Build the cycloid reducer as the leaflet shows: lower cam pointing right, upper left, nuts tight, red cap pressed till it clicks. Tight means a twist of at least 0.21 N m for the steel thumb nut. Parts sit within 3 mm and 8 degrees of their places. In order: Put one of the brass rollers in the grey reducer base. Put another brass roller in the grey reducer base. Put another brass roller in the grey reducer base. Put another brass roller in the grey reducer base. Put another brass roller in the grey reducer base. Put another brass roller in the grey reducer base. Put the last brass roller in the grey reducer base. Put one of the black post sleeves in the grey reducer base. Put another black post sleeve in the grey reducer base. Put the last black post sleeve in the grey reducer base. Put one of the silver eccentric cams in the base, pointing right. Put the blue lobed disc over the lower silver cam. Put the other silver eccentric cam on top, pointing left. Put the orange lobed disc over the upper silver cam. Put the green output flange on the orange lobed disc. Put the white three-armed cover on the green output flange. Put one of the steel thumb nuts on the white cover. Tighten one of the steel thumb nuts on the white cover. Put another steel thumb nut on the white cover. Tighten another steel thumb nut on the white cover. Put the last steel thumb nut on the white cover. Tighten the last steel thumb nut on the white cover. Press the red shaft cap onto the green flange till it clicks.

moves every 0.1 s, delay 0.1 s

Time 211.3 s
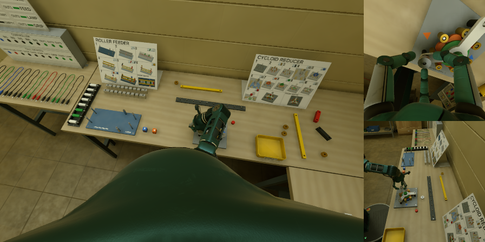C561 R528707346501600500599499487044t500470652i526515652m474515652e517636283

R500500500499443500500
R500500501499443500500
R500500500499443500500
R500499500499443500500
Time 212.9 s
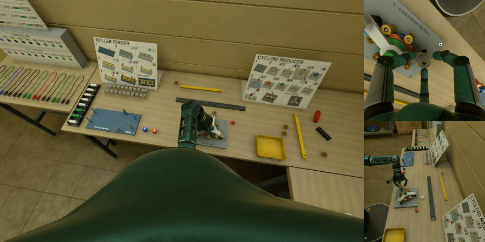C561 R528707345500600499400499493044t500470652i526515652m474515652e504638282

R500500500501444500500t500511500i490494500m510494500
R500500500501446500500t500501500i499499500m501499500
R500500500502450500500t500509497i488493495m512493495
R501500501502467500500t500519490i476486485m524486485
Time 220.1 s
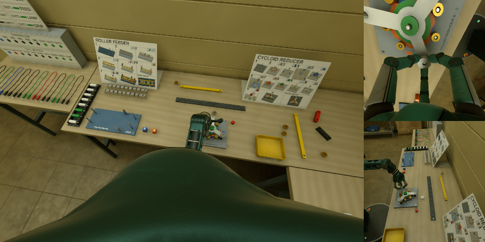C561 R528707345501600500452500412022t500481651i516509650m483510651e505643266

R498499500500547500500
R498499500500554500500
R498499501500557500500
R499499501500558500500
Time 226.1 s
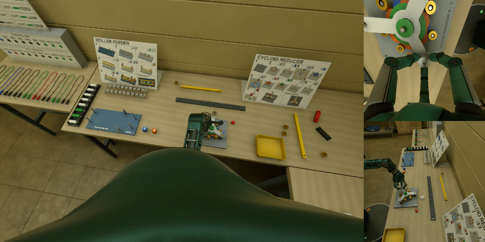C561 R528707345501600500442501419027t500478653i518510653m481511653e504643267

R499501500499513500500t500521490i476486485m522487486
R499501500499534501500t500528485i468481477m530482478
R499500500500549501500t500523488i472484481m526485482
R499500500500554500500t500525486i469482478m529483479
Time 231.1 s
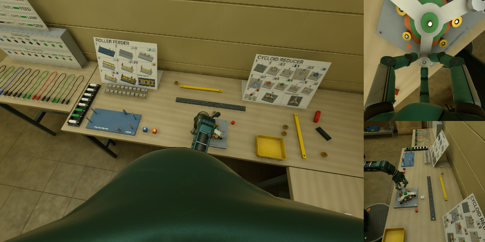C561 R528707346500600500495500400031t500475652i519511651m480512651e507643265

hold
R499493500499499500500i502501501m500500501
R498483501499496500500m499500501
R490480507500487500500i502501501m499501501
R477484516500475500500t500499500i502501500
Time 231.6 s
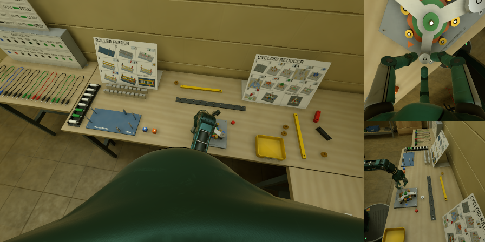C561 R527702346500600500499500400033t500475652i521512652m479512652e507643266

R469492523500467500500t500497500i504502500m496502501
R467499524500465500500t500497500
R472506520500470500500
R481510513500479501500
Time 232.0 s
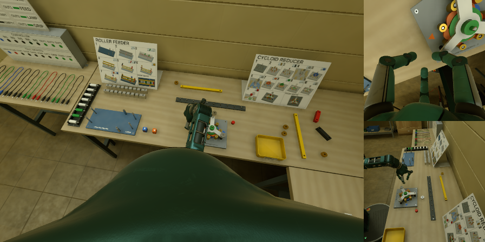C561 R515700355501600500544500410039t500472652i524514652m476514652e507641273

R491509506500489501500
hold
R500501500
R500500500
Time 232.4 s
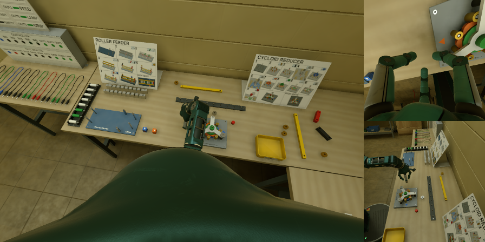C561 R511703358501600500557500418040t500472652i525514652m475514653e507639279

hold
B504500495
B514500481
B527499460
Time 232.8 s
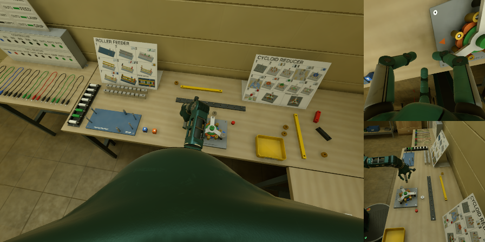C561 R511703358500600500556500417040t500472652i525514652m475514653e507639279

R501502503 B538498439
B546496428
B548496426
R502501501 B544496431
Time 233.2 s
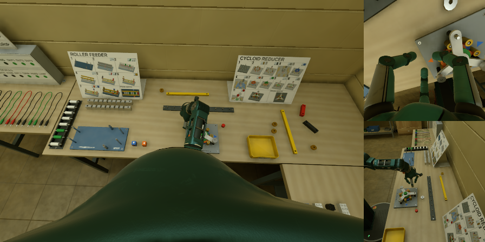C561 R512703357501600500556500417040t500472652i525514652m475514653e507639276

B536497444
B525497461
R499497496 B511498480
hold
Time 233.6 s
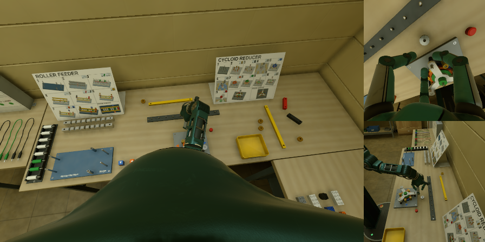C562 R512703357500600500556500417040t500472652i525514652m475514653e507639277

R498498497
hold
hold
hold
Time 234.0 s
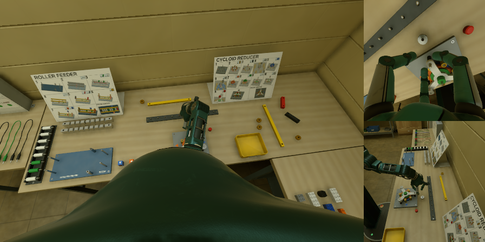C561 R512703358500600500556500417040t500472652i525514652m475514653e508639279

hold
hold
hold
R502507506500506500500 B500500500
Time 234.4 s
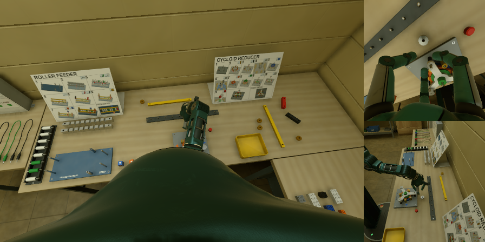C561 R511703357500600500556500417040t500472652i525514652m475514653e507639278

R504515514500511500500
R504517516500512500500
R503514513500510500500
R502508508501507500500
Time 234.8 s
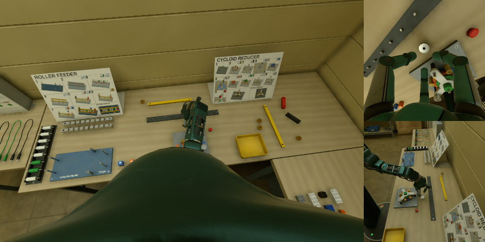C561 R513708362500600499544499410040t500472652i525514652m475514653e508637283

R501503503
R501501500
hold
hold
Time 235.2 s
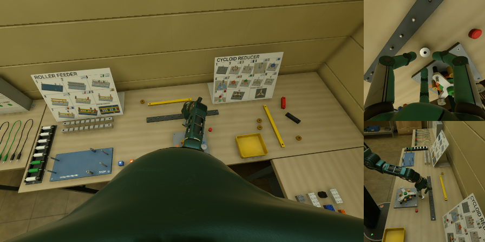C561 R513710364500600500540500408040t500472652i525514652m475514653e508636285

hold
R501513500500505500500
R502525500500508500500t500502500i498499500m503498500
R501527500499506500500t500505500i496498500m505497500
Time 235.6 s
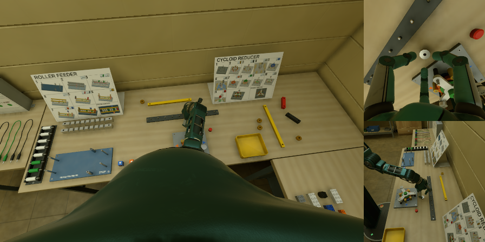C561 R514714364500600500536500407040t500472652i525514652m475514653e508636285

R501522501500502500500i496498500
R500513501t500505500i496498500m505497500
Rt500505500i496498500m505497500
Rt500505500i496498500m505497500
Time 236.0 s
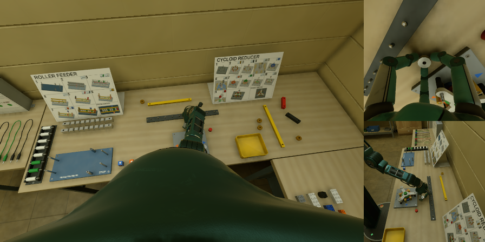C561 R514721364500600500533500406029t500478652i520512652m481511653e509633290

R500500499t500502500i496497500m501499500
Rt500504498i495497497m506497497
Rt500510495i487493493m513492492
R500499500t500512494i486492492m516491491
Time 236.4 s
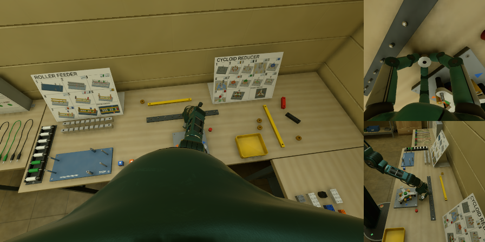C561 R514721364500600500533500406025t500480652i519511652m483510653e509633290

R500495500t500511495
R500489500i486492493m514492493
R500478499
R500467498500499500500
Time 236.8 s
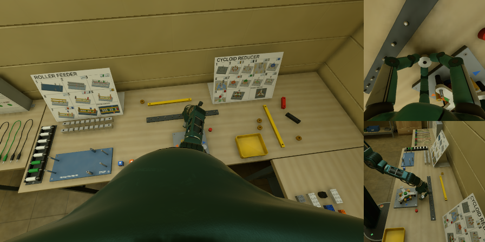C561 R514718364500600500533500406023t500481652i518511652m484509652e508634288

R500461496500493500500t500511495i485491492m515491492
R499462495500485500500t500512494i483490491m517490491
R499474495499473500500t500514493i481489489m519489489
R500487497499462500500t500515493i480488489
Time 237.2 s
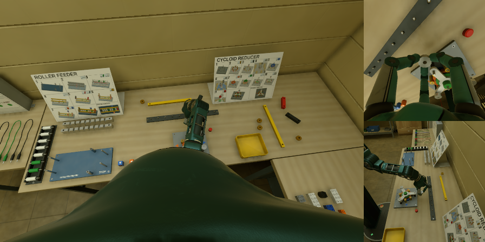C561 R514703363500600501547501412023t500481652i518511652m484509652e508637283

R500494498499457500500m519489489
R500495499500456500500i480488488
R499495498500456501500
R499495497500456501500
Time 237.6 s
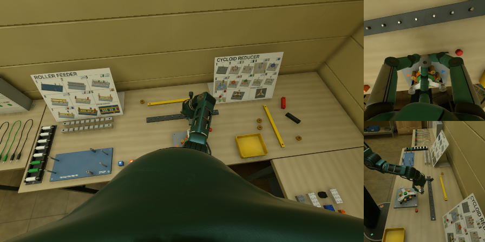C561 R514700361501600501590500456022t500481652i518510652m484509652e512634289

R499495497499456500500
R500496497499456500500
R499497498500456500500
R499498498500456500500
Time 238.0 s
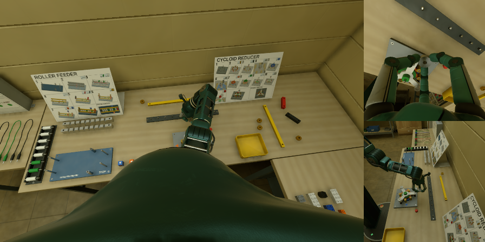C561 R514698360500600500598500519022t500481652i518510652m484509652e515625300

R499498497500456500500
R499498497500456500500
R499499497501456499500
R499499498501456499500
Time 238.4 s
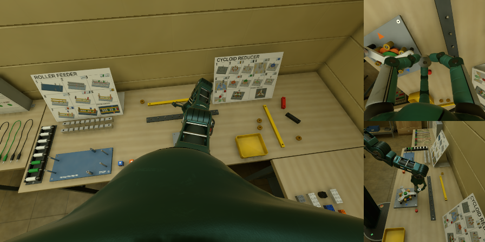C561 R513698359500600501567499574022t500481652i518510652m484509652e514615311

R499499498501456499500
R499498498501456499500
R499500496501456498500
R499500496501456498500
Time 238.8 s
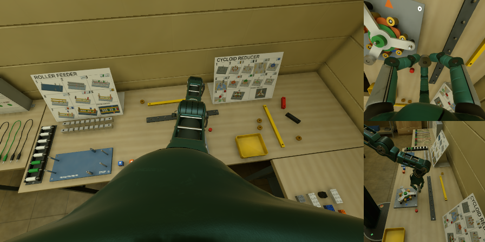C561 R513698358500600503509497600022t500481652i518510652m484509652e509610315

R498500495500456498500
R499500495500457498500
R499500495500457498500
R499500495500456498500
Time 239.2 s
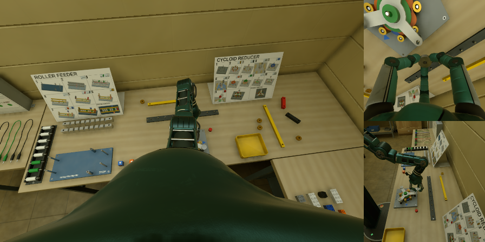C561 R513698356500600503447497585022t500481652i518510652m484509652e503620307

R499501494499456498500
R499501493499456498500
R499500493499456499500
R499500494499456499500
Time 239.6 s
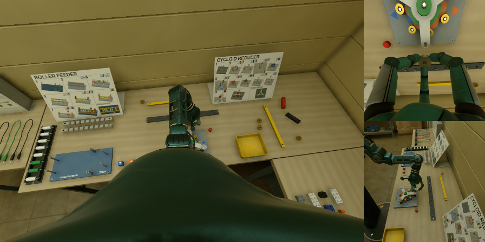C561 R513698354500600502407499536022t500481652i518510652m484509652e499630295

R499501494499456499500
R499501494499456500500
R499501495499456500500
R500501496500456500500
